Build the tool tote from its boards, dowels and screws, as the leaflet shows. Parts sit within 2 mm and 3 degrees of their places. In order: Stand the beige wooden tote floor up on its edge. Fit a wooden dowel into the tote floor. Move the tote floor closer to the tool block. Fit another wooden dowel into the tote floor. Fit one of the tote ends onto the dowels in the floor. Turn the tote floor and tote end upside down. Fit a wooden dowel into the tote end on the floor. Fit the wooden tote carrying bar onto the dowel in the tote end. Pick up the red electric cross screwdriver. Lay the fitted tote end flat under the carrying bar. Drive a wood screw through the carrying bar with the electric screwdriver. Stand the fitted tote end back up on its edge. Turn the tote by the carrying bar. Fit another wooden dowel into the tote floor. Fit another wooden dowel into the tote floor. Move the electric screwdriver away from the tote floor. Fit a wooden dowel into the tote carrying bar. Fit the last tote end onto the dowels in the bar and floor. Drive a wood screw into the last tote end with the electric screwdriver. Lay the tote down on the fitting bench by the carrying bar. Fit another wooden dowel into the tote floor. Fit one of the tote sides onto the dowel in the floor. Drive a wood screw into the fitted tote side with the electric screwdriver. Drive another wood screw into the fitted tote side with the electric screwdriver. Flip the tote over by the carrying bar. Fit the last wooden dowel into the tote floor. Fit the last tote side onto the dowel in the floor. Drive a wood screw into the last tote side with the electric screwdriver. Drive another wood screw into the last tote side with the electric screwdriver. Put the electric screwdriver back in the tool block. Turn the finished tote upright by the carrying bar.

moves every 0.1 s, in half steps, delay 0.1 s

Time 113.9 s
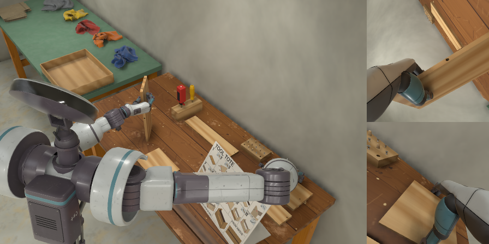C541 R628870550505600495579499562119t520468641i530648641m505649641e575744451 L446804653509503600400502509008t522456653i530428655m507427654e321811539

R496496495i500495504m500495504
R494494494t501499500i500494504m500492505
R494496496i500492505m500490506
R494498496i500497502m500488507
Rt500502501i500497501m501498500
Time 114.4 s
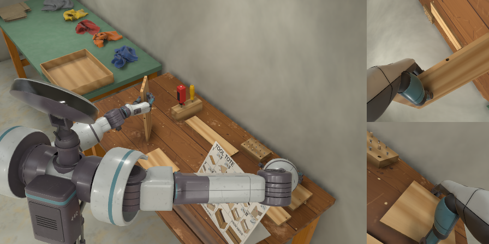C541 R627869549505600495578499562119t521468641i530642647m505644647e576743449 L446804653509503600400502509008t522456653i530428655m507427654e321811539

Rt500509504i500495501m501497499
R497506497t500514506i500490503m501496499
Rt500514506i500489504m500494501
Rt500514505i500487505m500492503 Lt508455477i498534483m499515492
Rt501514505i500486506
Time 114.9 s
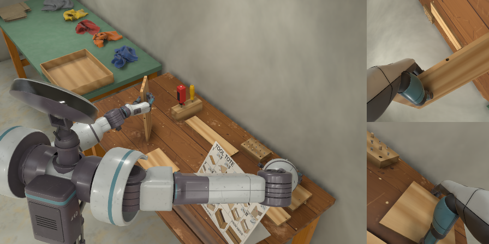C541 R626869549505600495578499562119t521473644i530639647m506641647e576743449 L446804653509503600400502509008t522456653i530428655m507427654e321811539

Ri500485506m500492503
R500498500i500485505
R500494500
R500486500
R500476500
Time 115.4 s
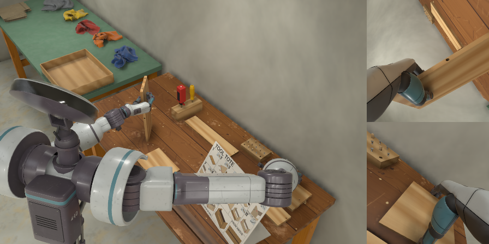C541 R626868549505600495578500562119t523473645i530639648m506639649e576743448 L446804653509503600400502509008t522457653i531428655m505428654e321811539

R500458500t498514504m500494501
R496442501
R488434509
R474436516501496502500
R452444532501494502500e503476497
